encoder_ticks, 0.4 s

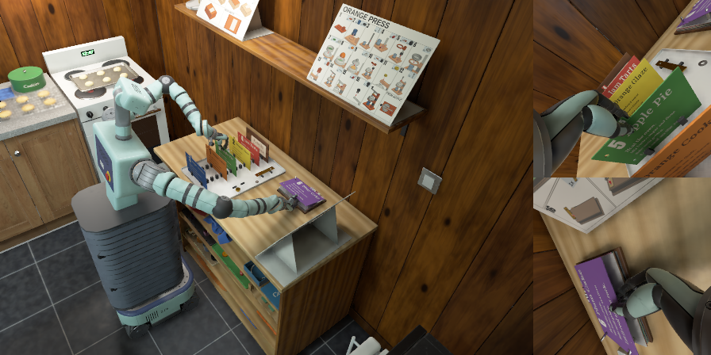R joints 58 66 -71 63 135 -12 123, 695 -417 49, 91 42 5, 13 -17 -98, 1, tips 14 31 105, 19 48 105, 3 41 102. L joints 115 37 -107 104 79 -77 129, 545 29 127, 9 4 -100, -99 -5 -9, 0, tips 13 -33 105, 18 -45 106, 3 -45 106. Torso joints 213. Base. Camera -251 -1481 1391, 44 62 -65, 83 -56 3
2710,2802,1245,2765,3580,1915,3453,1,14,31,105,19,48,105,3,41,102,3357,2474,826,3234,2943,1173,3518,0,13,-33,105,18,-45,106,3,-45,106,213,0,0,2048

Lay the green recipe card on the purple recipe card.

2707,2799,1249,2761,3581,1913,3449,8,14,31,104,18,50,105,2,54,105,3356,2473,827,3230,2943,1174,3516,0,15,-51,97,17,-36,101,4,-39,103,213,0,0,2048
